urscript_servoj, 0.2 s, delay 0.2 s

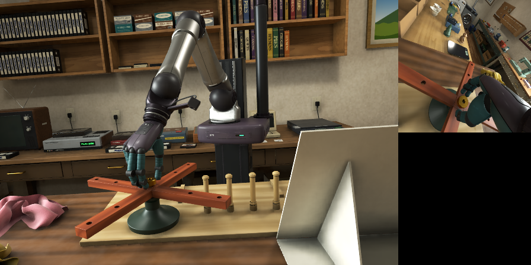R joints 12 40 14 86 -38 23 39, 679 -27 121, -2 0 -100, 98 -21 -2, 38, tips 15 20 125, 24 73 125, 7 73 125, -10 40 66, -21 40 58. Torso joints 725. Base. Camera 1226 305 348, -92 -34 -19, -33 94 -7
servoj([0.2033, 0.6945, 0.2444, 1.4995, -0.6606, 0.4053, 0.6851])
rq_move(154)
set_thumb([0.015, 0.020, 0.125])
set_index([0.024, 0.073, 0.125])
set_middle([0.007, 0.073, 0.125])
set_ring([-0.010, 0.040, 0.066])
set_little([-0.021, 0.040, 0.058])
set_torso([0.725])
set_base([0.000, 0.000, 0.0000])

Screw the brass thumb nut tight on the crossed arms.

servoj([0.7687, 1.0252, 1.0367, 1.3489, -0.5996, 0.6452, -0.4653])
rq_move(153)
set_index([0.024, 0.074, 0.126])
set_middle([0.007, 0.074, 0.125])
set_little([-0.021, 0.039, 0.060])
set_base([0.000, 0.000, -0.0001])
